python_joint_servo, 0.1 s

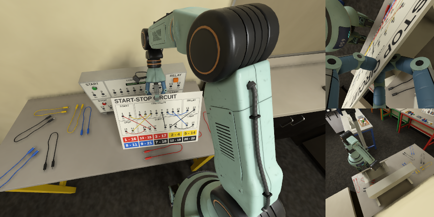R joints -17 30 84 9 91 17, 409 171 313, -50 3 -87, 87 -3 -50, 0, tips 0 -13 132, 5 2 133, -5 2 133. Torso joints 320. Base. Head -9 54. Camera 40 199 762, 58 -9 -81, -15 -99 0
arm.servo_j([-0.302, 0.523, 1.460, 0.155, 1.581, 0.303])
arm.gripper.move(0.000)
arm.move_thumb(0.000, -0.013, 0.132)
arm.move_index(0.005, 0.002, 0.133)
arm.move_middle(-0.005, 0.002, 0.133)
torso.move(0.320)
base.move(0.000, 0.000, 0.000)
head.move(-0.151, 0.949)

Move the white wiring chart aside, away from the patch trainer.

arm.servo_j([-0.290, 0.519, 1.465, 0.151, 1.587, 0.292])
arm.gripper.move(0.012)
arm.move_thumb(0.000, 0.003, 0.120)
arm.move_index(-0.018, -0.010, 0.110)
arm.move_middle(0.018, -0.010, 0.109)
head.move(-0.148, 0.948)
